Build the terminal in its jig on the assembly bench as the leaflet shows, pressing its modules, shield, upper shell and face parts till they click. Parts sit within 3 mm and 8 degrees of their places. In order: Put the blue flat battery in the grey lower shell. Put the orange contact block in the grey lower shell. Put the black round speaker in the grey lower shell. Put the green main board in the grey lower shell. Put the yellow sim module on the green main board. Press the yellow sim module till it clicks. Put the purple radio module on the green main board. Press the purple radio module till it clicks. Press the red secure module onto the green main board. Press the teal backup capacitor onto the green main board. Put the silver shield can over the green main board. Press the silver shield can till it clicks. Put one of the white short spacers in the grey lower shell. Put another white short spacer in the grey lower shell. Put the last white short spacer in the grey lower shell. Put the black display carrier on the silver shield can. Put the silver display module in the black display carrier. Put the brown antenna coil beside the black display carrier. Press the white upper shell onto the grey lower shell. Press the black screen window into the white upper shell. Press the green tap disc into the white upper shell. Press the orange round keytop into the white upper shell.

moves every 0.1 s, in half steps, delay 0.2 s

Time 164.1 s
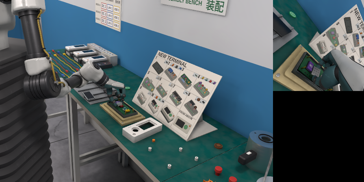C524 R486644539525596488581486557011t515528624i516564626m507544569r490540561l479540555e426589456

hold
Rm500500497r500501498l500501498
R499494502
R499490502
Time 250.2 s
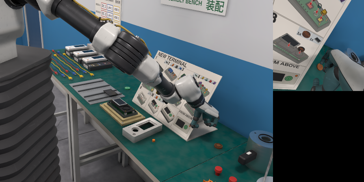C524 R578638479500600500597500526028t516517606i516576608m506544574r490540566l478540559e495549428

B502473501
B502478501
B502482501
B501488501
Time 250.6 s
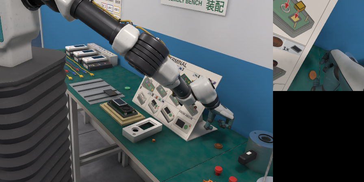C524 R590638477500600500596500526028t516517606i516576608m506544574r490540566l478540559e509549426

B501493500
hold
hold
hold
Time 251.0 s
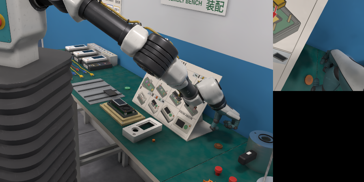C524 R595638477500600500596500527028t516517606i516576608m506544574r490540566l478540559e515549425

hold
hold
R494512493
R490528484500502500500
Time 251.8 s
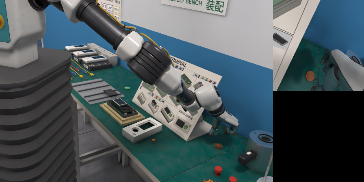C524 R593644474500600500597500526028t516517606i516576608m506544574r490540566l478540559e512554426

R496518500
R496504500
hold
hold
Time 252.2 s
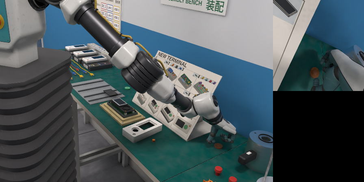C524 R593651473500600500597500525027t516517606i516576608m506544574r490540566l478540559e508563431

hold
hold
hold
R496494500
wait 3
R498514504
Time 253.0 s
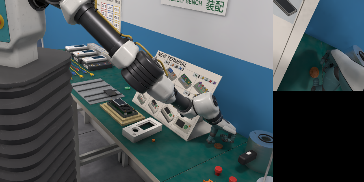C524 R593651473500600500597500525027t516517606i516576608m506544574r490540566l478540559e508563430

R498530504498500499500
R496528505
Rt501505500i501495500
R497498501
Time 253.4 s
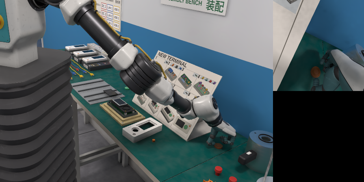C524 R593654473500600500597500525027t516517606i516576608m506544574r490540566l478540559e506566434

Ri501495500
R496498500t500502500i500495500
Ri500495500
Rt500501500i500495500
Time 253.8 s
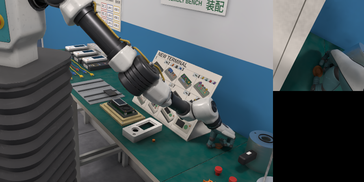C524 R593656473500600500597500525021t517522606i517571608m506544574r490540566l478540559e505568436

Rt500499500i500499500
Rt500502499i500498499m500500499r500500499
R496492500t500505499i501496498m500500497r500500497l500500497
R496486500t500506498i501495497l501500497
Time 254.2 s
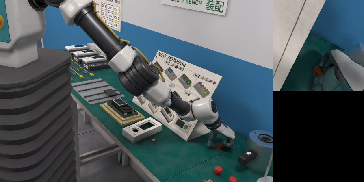C524 R593656473500600500597500525019t517522607i517568608m506544574r490540566l478540559e505568436

R497474501i501495498m500500497r500500497
R497458501t501506498i501493498m500500497r500500497l501501498
R497448501m500500497l501500498
R496446500m500500497r500500497l500500498
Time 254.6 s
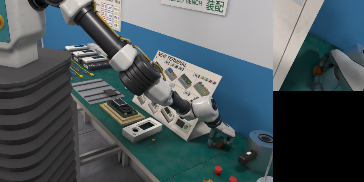C524 R593653473500600500597500525016t517524606i517567607m506544570r490540562l479540556e506567434

R496458500m500500497r500500497l500500498
hold
R497492501m500500497r500501497l500501498
R497496503
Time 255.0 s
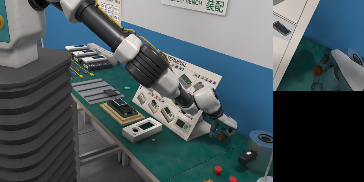C524 R593645473500600500597500525016t517525607i517567608m506544567r490540559l479540554e510557426

hold
Rm500501498r499501499l500501499
B502505497
B506513492
Rr500502499 B511523487
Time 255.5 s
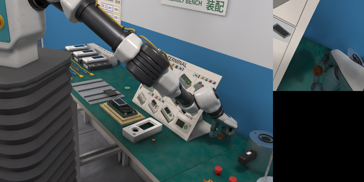C524 R593645473500600500597500525016t518525607i517567608m506544564r490541557l478541552e511556426

B515531482
B519540477
B522547473
B525552469
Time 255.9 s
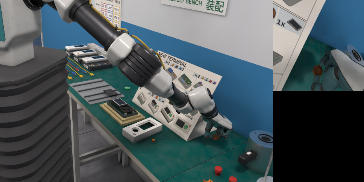C524 R586645472500600500598500522016t518525607i517567608m506545563r490543556l478542551e502556428

B529557466
B530560464
B531562463
B531561463
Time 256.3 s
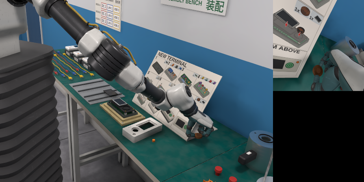C524 R567645472500600500599500513016t518525607i517567608m506545563r490543556l478542551e480556436

B530561464
B529559465
B527554468
B523548471
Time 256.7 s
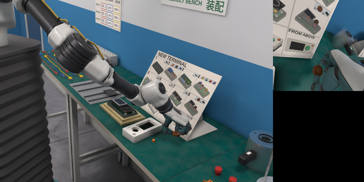C524 R545645474500600500600500502016t518525607i517567608m506545563r490543556l478542551e455556447

B520542475
B516534480
B512526485
B508517490
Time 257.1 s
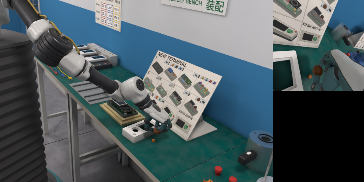C524 R528645477500600499600500493016t518525607i517567608m506545563r490543556l478542551e435557459

hold
hold
hold
hold
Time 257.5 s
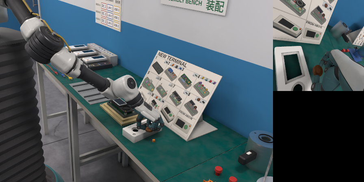C524 R521644479500600499599500490016t518525607i517567608m506545563r490543556l478542551e428557464

hold
hold
hold
hold
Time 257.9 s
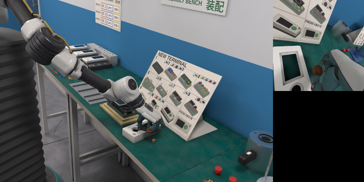C524 R522645478500600500599500490016t518525607i517567608m506545563r490543556l478542551e429556463

hold
R488494521500498500500t499505498
R476488544500496500500
R461484570500492500500
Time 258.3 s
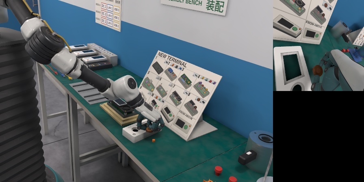C524 R522645478500600500600500490016t518525607i517567608m506545563r490543556l478542551e429556463

R451482588500490500500
R446480598500490500500
R444480604500490500500
R444480604500488500500
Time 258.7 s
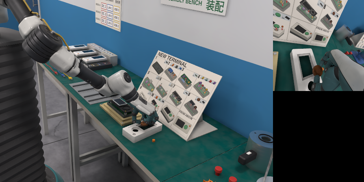C524 R515643491500600500600500495016t517525607i517567608m506545563r490543556l478542551e427554460

R444480604502488501500
R448482599501488503500
R451488592501490503500
R467506562500494500500
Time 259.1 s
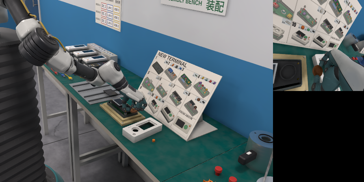C524 R504639511501600500600499502016t517525607i517567608m506545563r490543556l478542551e424558460

R483522532500496500500
R495520511
R498506504
hold
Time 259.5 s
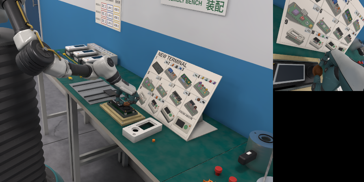C524 R497640525500600500600500508016t517525607i517567608m506545563r490543556l478542551e418569466

hold
hold
hold
hold
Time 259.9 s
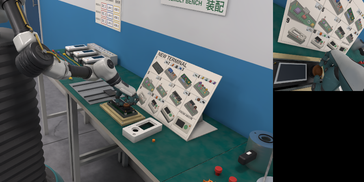C524 R496642525500600500600500508016t517525607i517567608m506545563r490543556l478542551e417570467

R501500503
hold
R499498502
hold
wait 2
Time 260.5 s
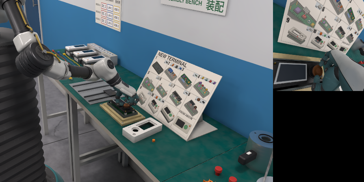C524 R497642525500600500600500508016t517525607i517567608m506545563r490543556l478542551e417571467

R497502505
R498506510
R498506510
R497502505
hold
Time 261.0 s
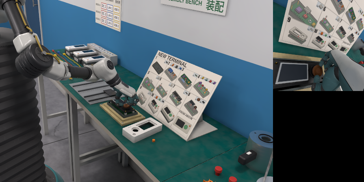C524 R496643526500600500600500508016t517525607i517567608m506545563r490543556l478542551e416572468

hold
R500498500
hold
hold
hold
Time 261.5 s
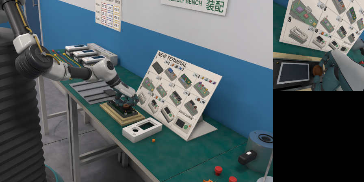C524 R496644526500600500600500508016t517525607i517567608m506545563r490543556l478542551e416573469

R499498502
R499504502
R499508502
R499506502
Rt501506498i501492498
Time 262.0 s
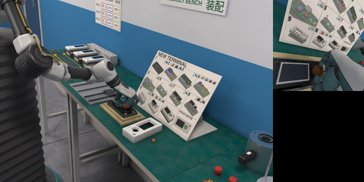C524 R496644526500600500600500508016t517525607i517567608m506545563r490543556l478542551e416573469

hold
hold
hold
hold
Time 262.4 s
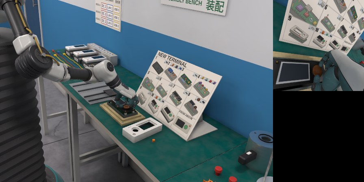C524 R496645526500600500600500508016t517525607i517567608m506545563r490544556l478542551e415574470

hold
R497500503
hold
hold
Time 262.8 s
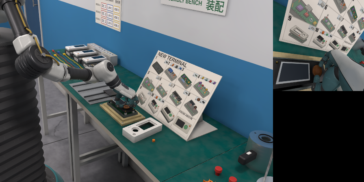C524 R496645526500600500600500508016t517525607i517567608m506545563r490544556l478542551e415574470

hold
R498498504t500505498i501494497
R498496504t500502499i500498499
R498494504t500499500i500501500
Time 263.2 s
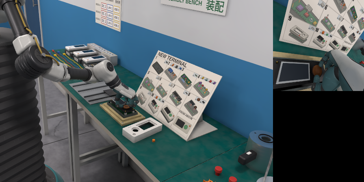C524 R496645526500600500600500508016t517525607i517567608m506545563r490544556l478542551e415574470

R499490502t500496500i500503500
R499478502t499494501i499505500
R499466502t499495500i499507500m500499505r500498504l501498502
R499460502t500498499m500499506r500499503l500499503
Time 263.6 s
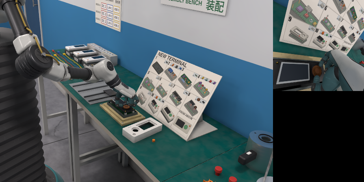C524 R496644526500600500600500508019t517523607i517569608m506545563r490544556l478542551e416573470

R497462501i500502499m500500506r500498506l500498506
R497476501m500500506r500499503
Rm500500505l500500503
Rm500500504r500500502l500500502
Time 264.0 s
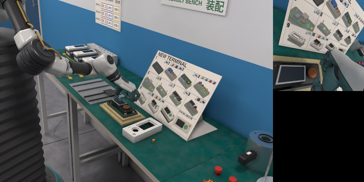C524 R496637526500600500600500508025t517519606i516574608m506544569r490541561l478540556e419567465

Rm500500502
Rr500500502
R507498490500510500500t499495502i499505501r500500502l501500501
R519498467500530500500r500500502
R538502436498554499500t499493506i499510510
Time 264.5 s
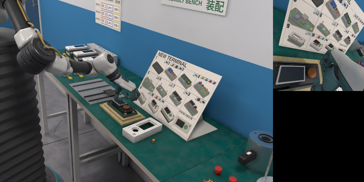C524 R496636526500600500600500508024t517519606i516574607m506544574r490541563l478539559e420566465

R552504410498576499500t499492512i499509514r500499501
R564504395500588500500t500492511i500507511r500499501
R566504389500592500500t499485511i500513508
R556512407498578499500t501491506i500509504
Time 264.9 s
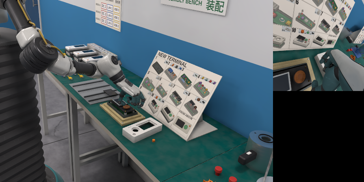C524 R503637514500600500596500474038t516512613i515585618m506544574r490541565l479539559e422566467

R535524437498554499500t502489503i500508502
R515524467498530499500i500504500
Rt500495500
Rt498498500
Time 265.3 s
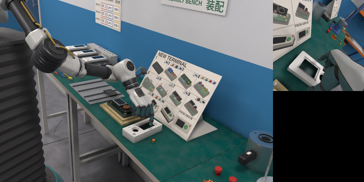C524 R515641495500600501569501428058t516498624i515597625m506544574r490540566l479539559e428569476

R497498501
hold
hold
R499508502
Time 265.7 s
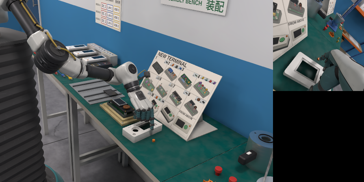C524 R515642494500600500566500425064t516493624i515600625m506544574r490540566l479539559e428570478

R497520501
R497528501
R500524500
R499514502
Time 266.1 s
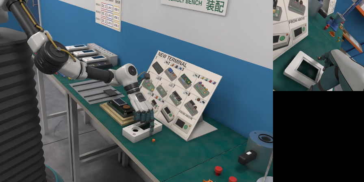C524 R515645493500600500566500425064t515493625i515600625m506544574r490540566l479539559e427572480

R497504501t500504500i501494500
R497500501
R497500501t500504500i500495500
Rt500504500i500495500
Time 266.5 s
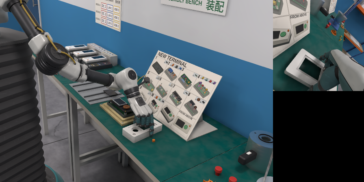C524 R516649493500600500566500425062t515494625i515599625m506544574r490540566l479539559e426574483

Rt500504500i500494498
Ri500495497
Rt500504501i500495501
Rt500516501i500485502m500500498r500500498l500500498
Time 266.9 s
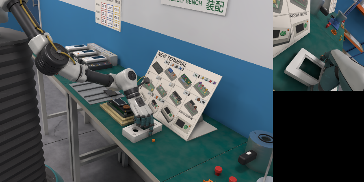C524 R516649493500600500566500425053t515499625i515591625m506544574r490540566l479539559e426574484

Rt501528500i502474501m500500497r500500497
Rt501530499i502470498m500500497l501500497
R497494501t501530498i502470497m500500497r500500497
R497494501499500502500m500500497r500500497l501500498
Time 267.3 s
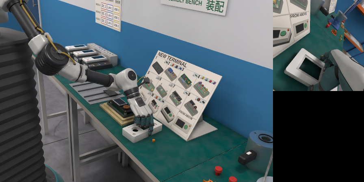C524 R516649493500600500566500425051t515501625i515589625m506544572r490540564l479539558e426575484

Rm500500497l500500498
Rm500500497r500500497l500500498
hold
Rm500500497r500501497l500501498
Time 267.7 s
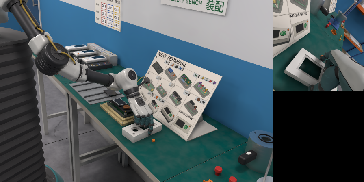C524 R515649493499600500566500425050t515501625i515589626m506544568r490540561l479540555e427574484

R497492501
R497488501m500500497l500501498
R500474500
R499456502m500501498r499501499l500501499
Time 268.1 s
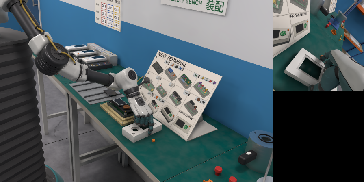C524 R515649493500600500566500425050t515501625i515589626m506544565r490541558l479541553e427574484

R492440514501486498500
R476436537500462500500
R462446559500440500500r500502499
R452464577500424500500
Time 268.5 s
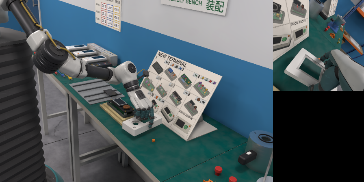C524 R515640495500600500570500429050t515501625i515589626m506545562r490541557l478542551e427570477

R448480584500418500500
R448484589501414503500
R451486588501414503500
R452486586502414501500
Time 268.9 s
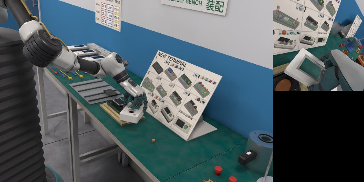C524 R505634510501600499597499474051t515501625i515589626m506545562r490543556l478542551e426559463

R451486583502416501500
R452484581500420500500
R461496566500436500500
R477514545503458499500
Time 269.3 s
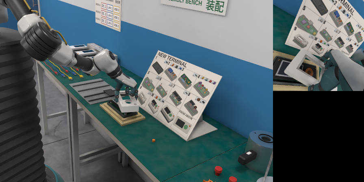C524 R495631527500600499594500533051t515501625i515589626m506545562r490543556l478542551e427552459

R490522522502480501500
R496512509
R498502504
hold
